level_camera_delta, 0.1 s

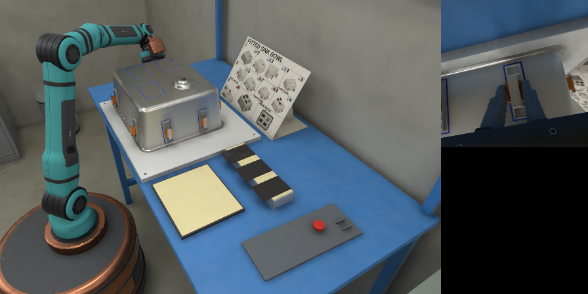R -294 724 1467, 40 61 -68, 87 -1 50, 23. Base. Camera 794, 0 63 78, 100 0 0

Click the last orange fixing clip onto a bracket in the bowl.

R502501496499500501477 B500500500
